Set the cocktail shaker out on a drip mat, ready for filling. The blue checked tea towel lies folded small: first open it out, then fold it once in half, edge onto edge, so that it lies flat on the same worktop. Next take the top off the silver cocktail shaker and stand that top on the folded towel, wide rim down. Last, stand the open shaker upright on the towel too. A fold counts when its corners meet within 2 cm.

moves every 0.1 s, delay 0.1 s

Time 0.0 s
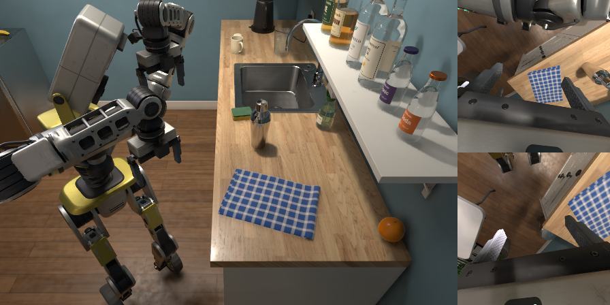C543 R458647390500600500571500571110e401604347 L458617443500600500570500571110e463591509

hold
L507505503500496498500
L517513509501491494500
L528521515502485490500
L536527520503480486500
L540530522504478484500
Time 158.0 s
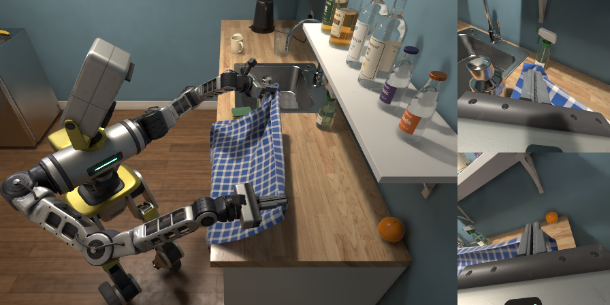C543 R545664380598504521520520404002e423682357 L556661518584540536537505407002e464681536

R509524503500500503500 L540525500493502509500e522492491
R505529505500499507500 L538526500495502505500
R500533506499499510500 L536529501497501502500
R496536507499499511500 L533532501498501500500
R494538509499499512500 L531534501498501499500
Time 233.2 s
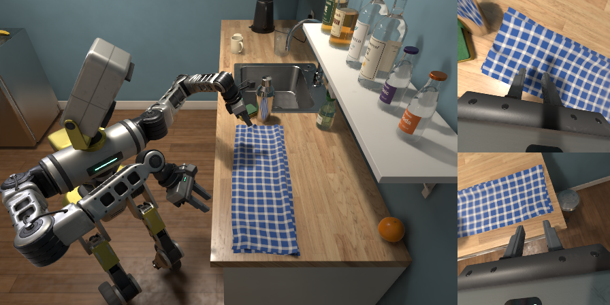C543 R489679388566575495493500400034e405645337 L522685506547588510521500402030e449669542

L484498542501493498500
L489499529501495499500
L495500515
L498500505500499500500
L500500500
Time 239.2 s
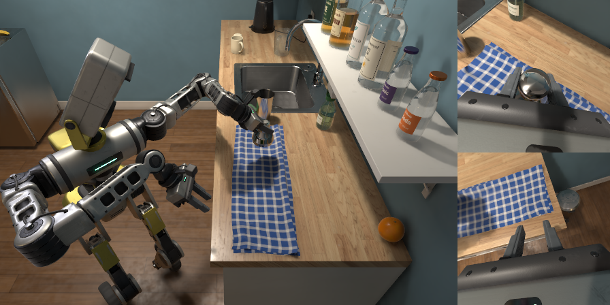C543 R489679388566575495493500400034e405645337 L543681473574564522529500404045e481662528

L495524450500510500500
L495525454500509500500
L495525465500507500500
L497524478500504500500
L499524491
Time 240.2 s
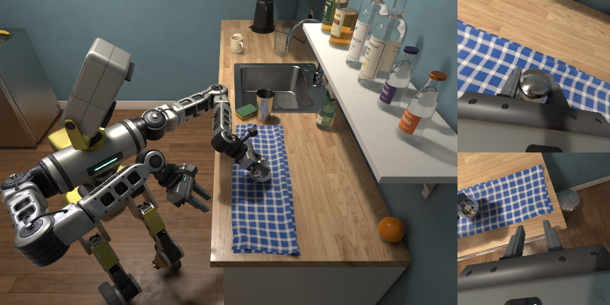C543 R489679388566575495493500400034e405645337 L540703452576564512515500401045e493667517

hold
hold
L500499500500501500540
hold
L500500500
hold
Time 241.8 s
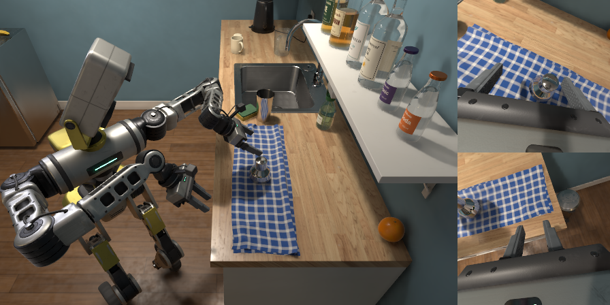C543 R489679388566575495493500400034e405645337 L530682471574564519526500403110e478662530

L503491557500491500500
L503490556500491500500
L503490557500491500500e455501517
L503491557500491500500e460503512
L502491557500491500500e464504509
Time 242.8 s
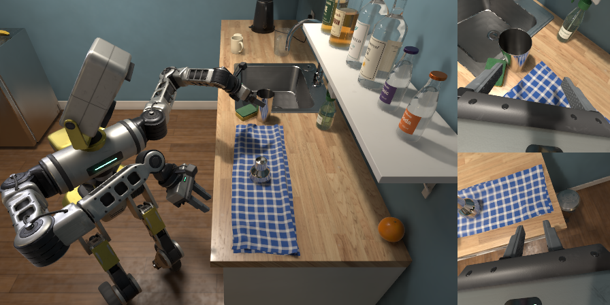C543 R489679388566575495493500400034e405645337 L533672531564565542555500416110e440662543

L501495525501496499500e494499500
L500498511e497501500
L500499502500499500500
hold
hold
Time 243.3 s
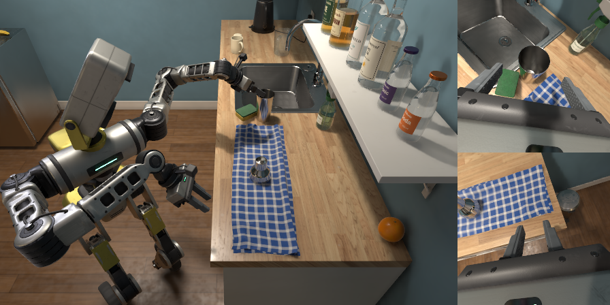C543 R489679388566575495493500400034e405645337 L533670537562565544558500419110e439662543

L506508504
L512516509
L516520512
L517521511
L517521511
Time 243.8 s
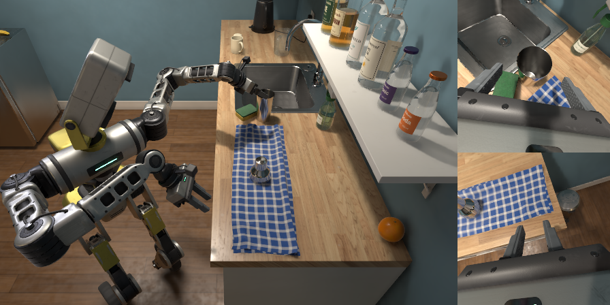C543 R489679388566575495493500400034e405645337 L538677541562565544558500419110e441663543

L517521512
L517521512e508508500
L517520512
L516519510
L512516509501500500460
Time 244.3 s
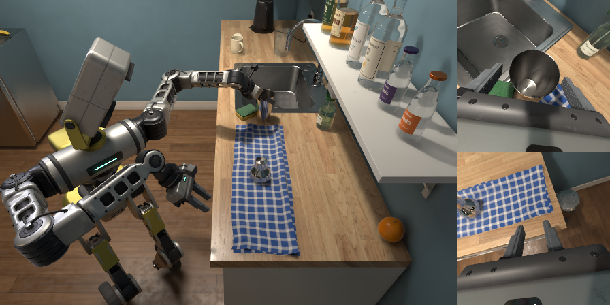C543 R489679388566575495493500400034e405645337 L548689548562565544558500419110e445665542

L507509505501500500460
L502503502500500500473
hold
hold
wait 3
L500491499
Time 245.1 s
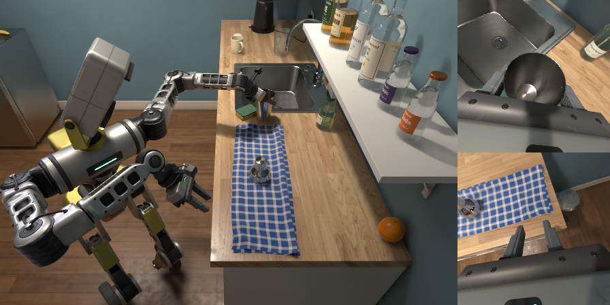C543 R489679388566575495493500400034e405645337 L550691549562564545558500419081e446665542

L500480497
L499470493e505496499
L498469488e506498499
L496478475
L494488462
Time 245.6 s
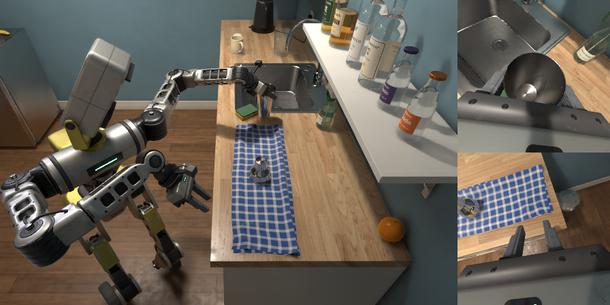C543 R489679388566575495493500400034e405645337 L550679545562565544558500419081e449663542

L493495453
L493499450
L493501449500503500500e519501495
L493501449500507500500
L494502448500510500500
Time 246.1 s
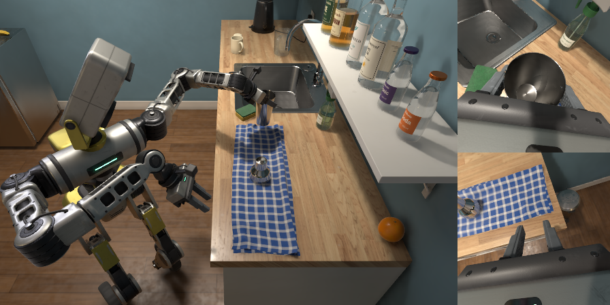C543 R489679388566575495493500400034e405645337 L545678517564564542554500416081e457662540

L494503448500511500500
L494505451499512500500
L494507456499511500500
L496512469500508500500e511504496
L498518482
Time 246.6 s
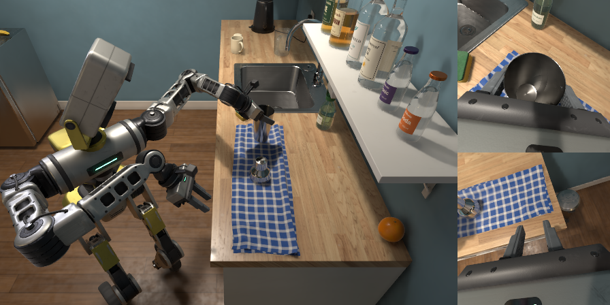C543 R489679388566575495493500400034e405645337 L543681495571564529538500408081e465662537

L499520493
L499519498
L500514500
L500510500
hold
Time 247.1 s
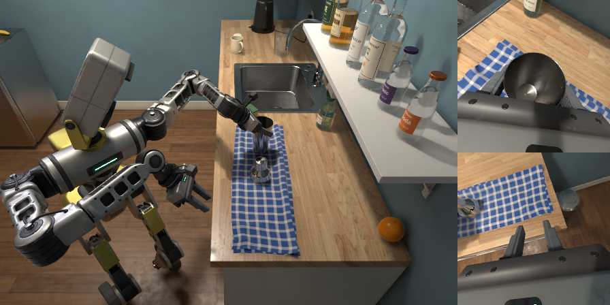C543 R489679388566575495493500400034e405645337 L543690492571564528537500407081e465662537

hold
L500501500500500500529
hold
hold
hold
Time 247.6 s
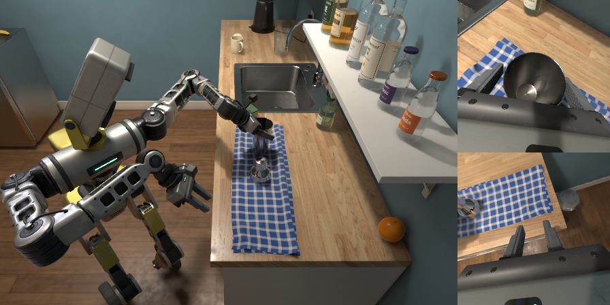C543 R489679388566575495493500400034e405645337 L542691492571564528537500407110e465661537

L499498500
L493489498
L487479495
L482472493
L480468492
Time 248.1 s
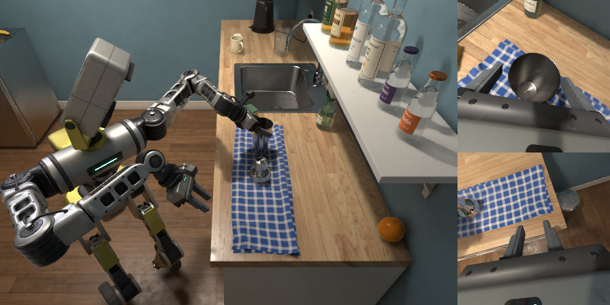C543 R489679388566575495493500400034e405645337 L538683490571564528537500407110e465662537

L477467492500502501500
L473468493499504502500e502499498
L468467494499507504500e493490502
L464468494499510506500e487485504
L467473495499509505500e486487505
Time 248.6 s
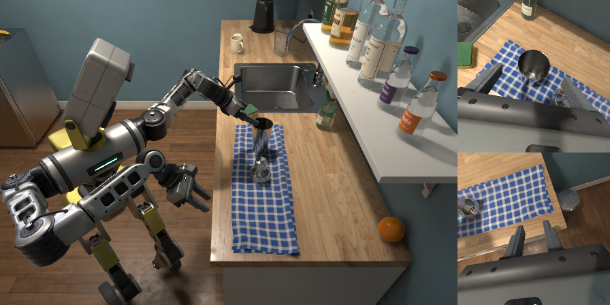C543 R489679388566575495493500400034e405645337 L522666486570568520527500404110e464659537

L476480496499507504500e488489504
L487489498499504503500e493492501
hold
hold
hold
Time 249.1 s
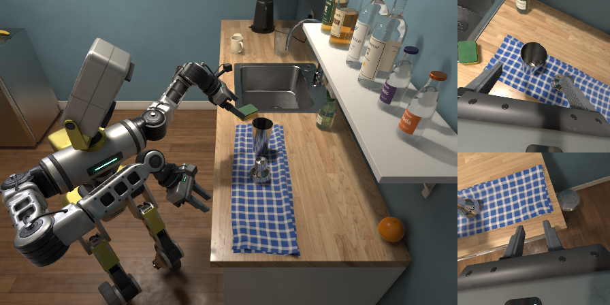C543 R489679388566575495493500400034e405645337 L515660485569571515521500402110e460655538

hold
hold
hold
hold
hold
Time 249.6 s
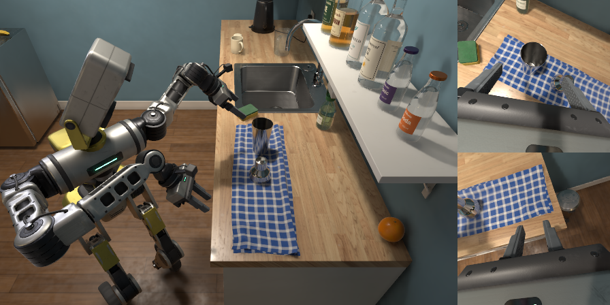C543 R489679388566575495493500400034e405645337 L515660485569571515521500402110e460655538

hold
hold
hold
hold
hold
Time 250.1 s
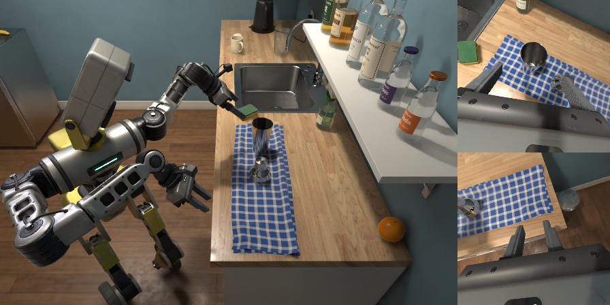C543 R489679388566575495493500400034e405645337 L515660485569571515521500402110e460655538

done
